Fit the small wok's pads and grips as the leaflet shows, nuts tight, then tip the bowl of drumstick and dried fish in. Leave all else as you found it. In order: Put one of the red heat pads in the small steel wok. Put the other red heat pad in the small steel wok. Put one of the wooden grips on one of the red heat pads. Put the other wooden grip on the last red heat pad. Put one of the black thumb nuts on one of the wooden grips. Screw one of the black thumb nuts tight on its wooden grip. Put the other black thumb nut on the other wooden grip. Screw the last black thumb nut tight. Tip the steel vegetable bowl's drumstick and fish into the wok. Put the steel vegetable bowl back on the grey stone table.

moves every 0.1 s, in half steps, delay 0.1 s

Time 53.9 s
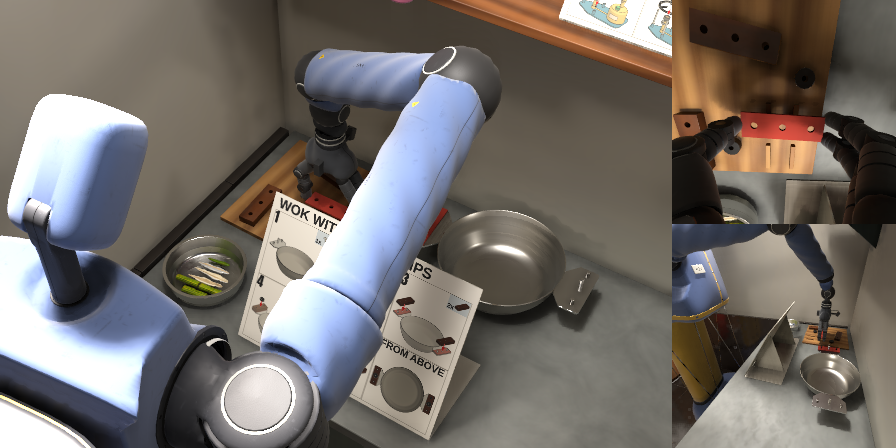C547 R493872611500600500580500440106t500433677i515562678m485562678e540729528

R520476496500524500500
R521478493500526500500
R523478492500526500500
R525480491499526498500
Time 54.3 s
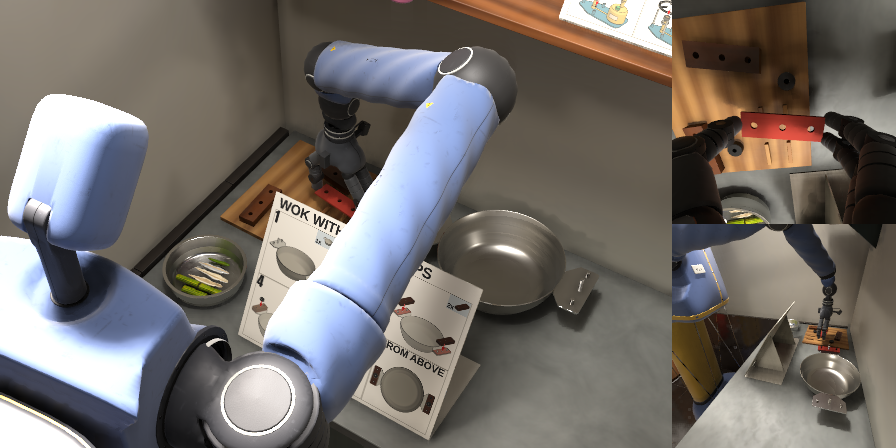C547 R497867610500600500570500428106t500433677i515562678m485562678e544728525

R525480491497528499500
R522480490498528501500
R524480489500526500500e520498487
R526482490500526500500e518498488
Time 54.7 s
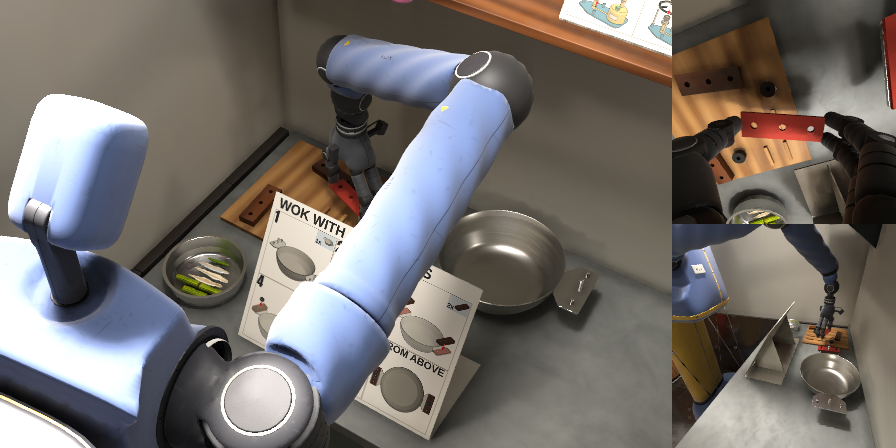C547 R504863608500600500551500414106t500433677i515562678m485562678e551727521

R525480491500526500500
R526480490499526498500
R528478489499526498500
R526476490500526500500
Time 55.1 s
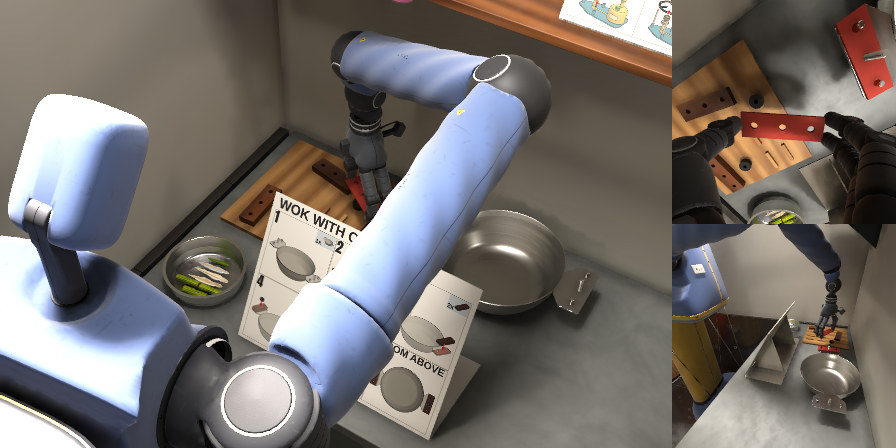C547 R510859606500600500535500406106t500433677i515562678m485562678e555726518

R526476490500526500500
R526478490500526500500
R526480490500526500500
R527484487499526498500
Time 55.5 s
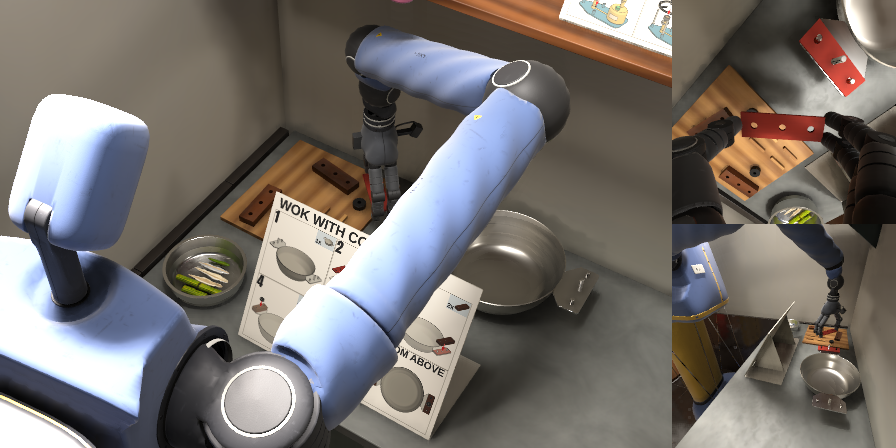C547 R516855604500600500515500401106t500433677i515562678m485562678e560725513

R529488486499524498500
R529492486500520500500
R529494482500518500500
R531494481500518500500
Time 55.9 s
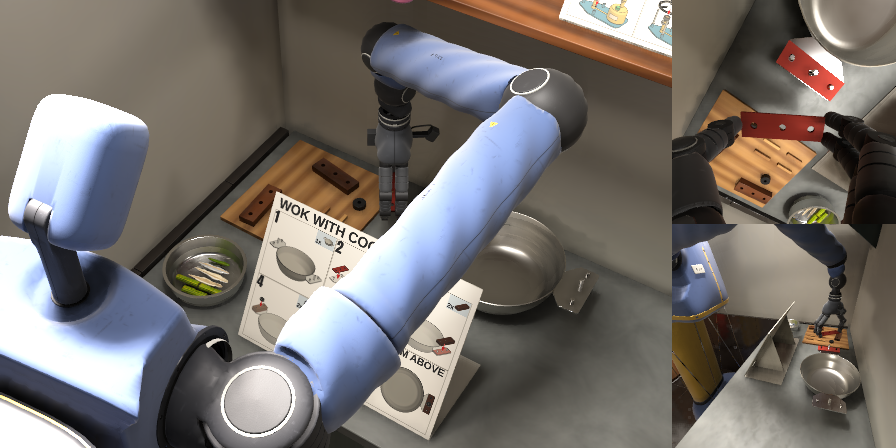C547 R524853601500600500495500400106t500433677i515562678m485562678e567726508

R532494480500518500500
R531496478499516498500e518502483
R531498478499516498500e518504483
R531498481500518500500e522510481
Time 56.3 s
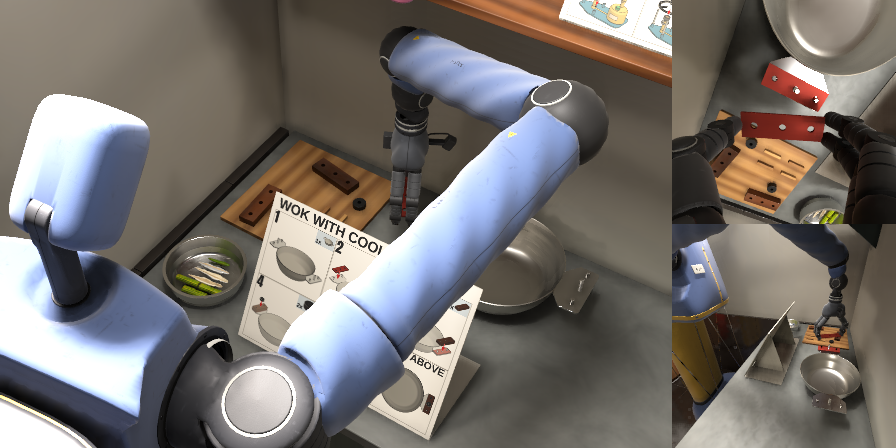C547 R531852596500600500482500402106t500433677i515562678m485562678e572726503

R532498480500518500500e524508478
R533496477500518500500
R531496478500518500500
R530496479500516500500
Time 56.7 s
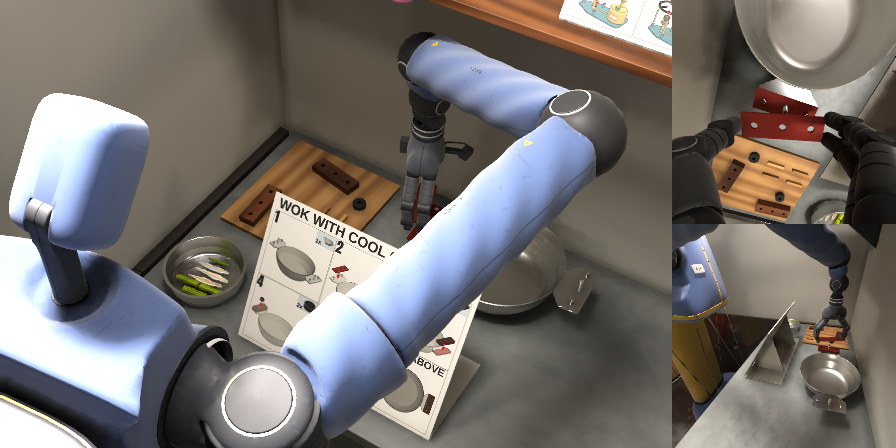C547 R538852592500600500470500405106t500433677i515562678m485562678e577726498

R531496481499516498500
R532498480499518498500
R531498478500518500500
R533498477500518500500
